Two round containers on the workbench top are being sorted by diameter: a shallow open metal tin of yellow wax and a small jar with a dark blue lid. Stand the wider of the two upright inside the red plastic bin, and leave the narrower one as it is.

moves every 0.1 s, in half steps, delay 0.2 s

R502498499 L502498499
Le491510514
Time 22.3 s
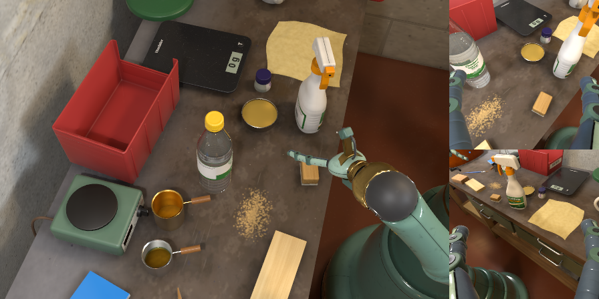C559 R617666467417533454455509589083t500451596i500549597e685699461 L535687361458546578589504546083t500550596i500451597e598710318

Le477526534
R501500497 Le467536549
Le462534553
Le460530554
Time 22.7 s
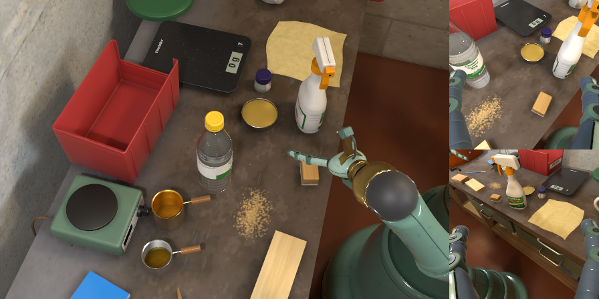C559 R617666467417533455455509589083t500450596i500549597e685699461 L535687361458546578589504546083t500550596i500451597e595713321

Le460524554
hold
Le489506514
hold
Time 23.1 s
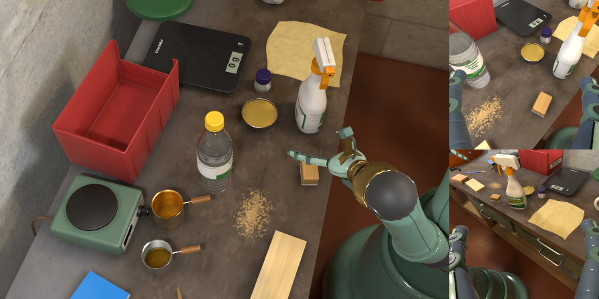C559 R617666467417533454455509589083t500450596i500549597e685699461 L535687361458546578589504546083t500550596i500451597e587719332

hold
L490506516496502500500t500497500i500505500e500496491
L476514537490504503500t500490500i500511500e501490479
L463520559484508504500t500488500i500512500e490480467
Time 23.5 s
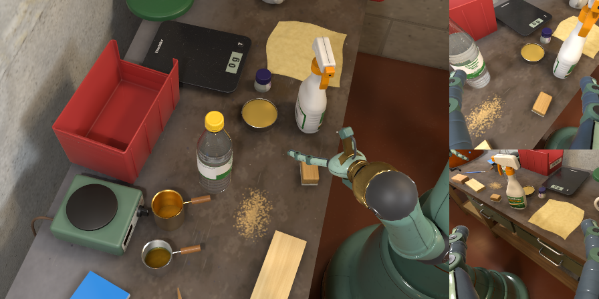C559 R617666467417533454455509589083t500450596i500549597e685699461 L535687361458547578589505546083t500550596i500451597e586720334

L453526574480510506500t500489500i500511500e466476477
L445528582476510506500t500492500i500511500e444478495
L440528585472512507500t500494500i500504500
L437526584471514508500t500495500i500504500
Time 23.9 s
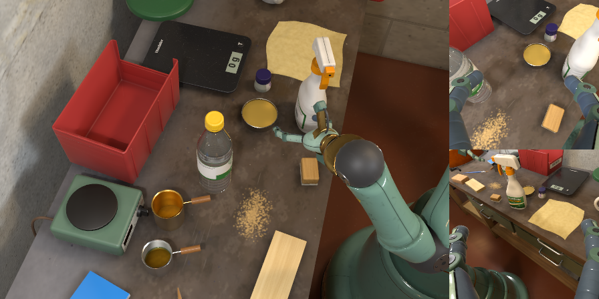C559 R617666467417533455455509589083t500450596i500549597e685699461 L526692375461555574591512539060t500536597i500465597e583717329

L436526582468514508500i500500499
L436522578468514508500t500497500i500515498
L438518572468516508500t500501500i500502500
L439514565466516508500t500500499i500504500
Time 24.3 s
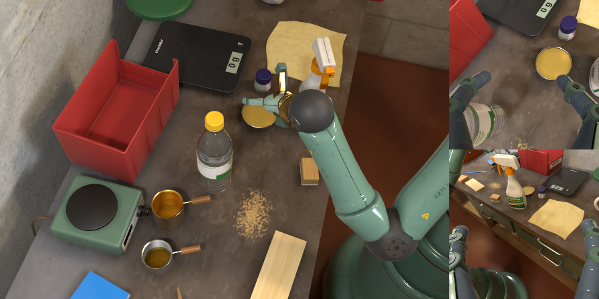C559 R617666467417533455455509589083t500450596i500549597e685699461 L512698393465569563594525525050t500530597i500470597e566709331

L442512557466516508500t500499500i500496501
L445510551466516508500t500498500i500497500
L446508544465516507500
L446504535465514507500
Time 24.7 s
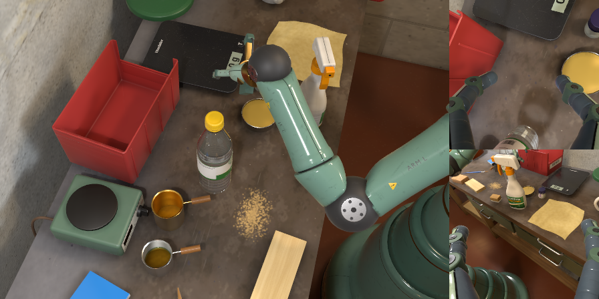C559 R617666467417533455455509589083t500450596i500549597e685699461 L499702407467581548594534507045t500529596i500474597e548695338

L448502531466514508500
L452500529466516508500
L455498526466516508500
L455494521466516508500
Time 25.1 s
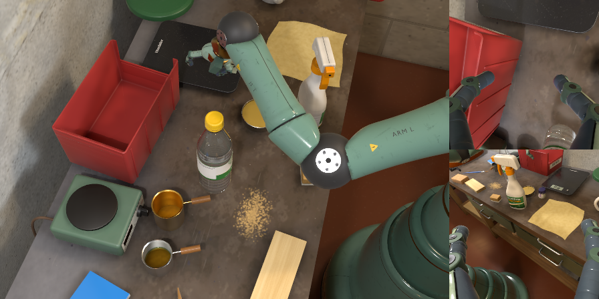C559 R616666467417533455455509589083t500450596i500549597e685699461 L487703414467589530592538488046t500529597i500472597e538684350

L457492517466516508500
L462492513470514507500
L466492508472514507500
L475492504479510506500
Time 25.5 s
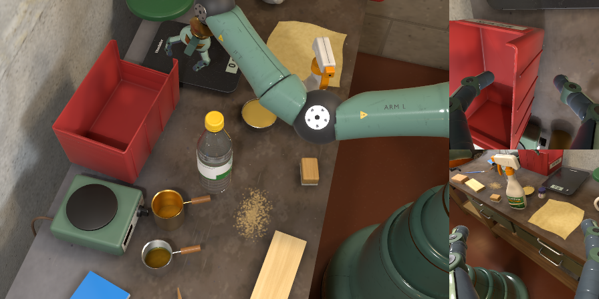C559 R617666467417533455455509589083t500450596i500549597e685699461 L476703418464593511587537467046t500529597i500472597e536680368

L487494500487506505500
L497496499
hold
L504498498500500500500
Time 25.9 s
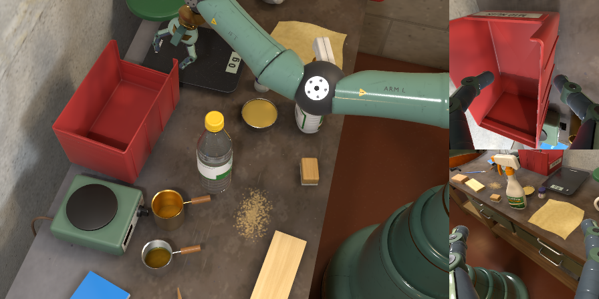C559 R617666467417533455455509589083t500450596i500549597e685699461 L471702419461592501583535457046t500529597i500472597e536675378

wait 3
L504498498
L505510497499498503500t500499500i500501500
L508530498497492504500
L510548497496488506500t500495500i500505500
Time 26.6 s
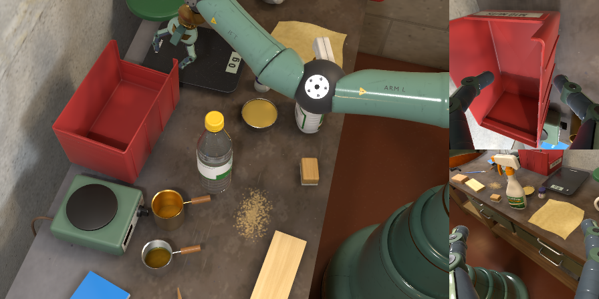C559 R617666467417533454455509589083t500450596i500549597e685699461 L471702419461592500583535457046t500529597i500472597e536674379

L513562498497486508500t500497500
L513558498497486508500t500492499i500512498
L512542496496488506500t500495500i500505500
L508524498t500495500i500504500
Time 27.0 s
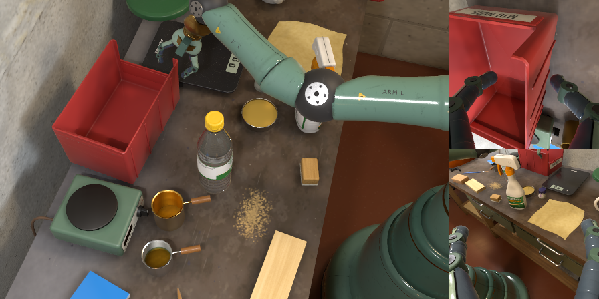C559 R617666467417533454455509589083t500450596i500549597e685699461 L472712419458590495585538462039t500525597i500475597e537680378

Lt500494499i500508499
Lt500499500i500500501
L503496496501500502500t500494498i500508498
Lt500496501i500503501
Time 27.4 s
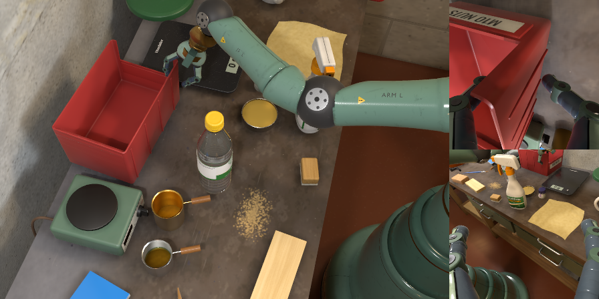C559 R617666467417533454455509589083t500450596i500549597e685699461 L473718418456589492585539466025t500518596i500483596e538683378

Li500504501
Lt500497501i500503501
Lt500495500i500505500
Lt500495500i500505500
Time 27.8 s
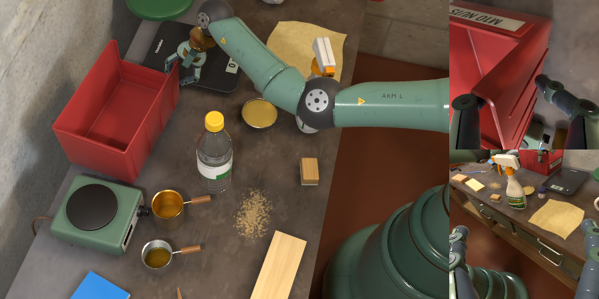C559 R617666467417533454455509589083t500450596i500549597e685699461 L473718418455589492585540466015t500513596i500488597e538683377

Lt500495500i500505500
Lt500495500i500502500
Lt500495500i500500499
Lt500498499i500506498
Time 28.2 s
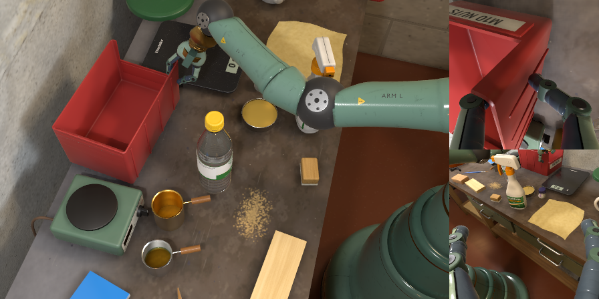C559 R617666467417533454455509589083t500450596i500549597e685699461 L473718418455589492585540466006t500508597i500491597e538683377

L505498497t500493496i500515493
L510498493500504500500t500488492i500523487
L515498486499508498500t500486491i500523486
L521498480499514498500
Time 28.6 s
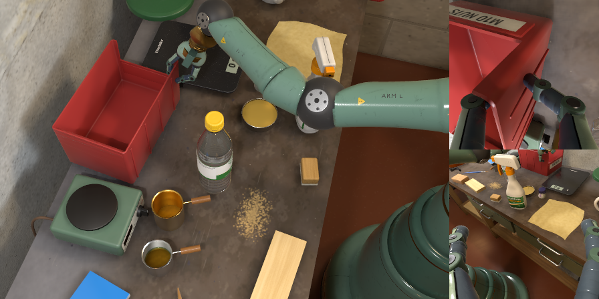C559 R617666467417533454455509589083t500450596i500549597e685699461 L473718418455589492585540466000t500504596i500493597e538683377

L527498475500518500500i500522486
L530498471500520500500
L532498470499520498500
L530496471499520498500
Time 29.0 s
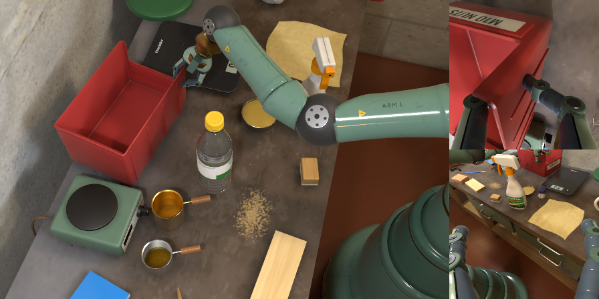C559 R617666467417533454455509589083t500450596i500549597e685699461 L477718415455589496582539458000t500503595i500494596e537685368

L529496474499520498500
L525498478499516498500
L520498483499512498500
L514496488500508500500
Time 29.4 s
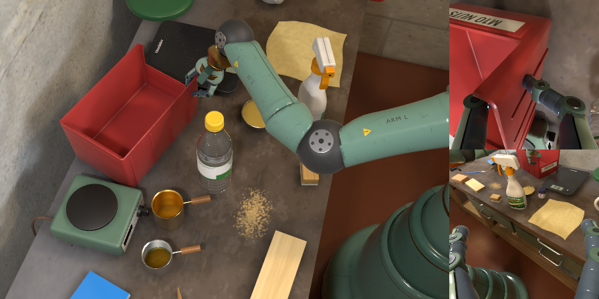C559 R617666467417533454455509589083t500450596i500549597e685699461 L483718409456590502575538446000t500503595i500494596e538684356

L510496493500506500500
L506498495t500488493i500523485
hold
hold
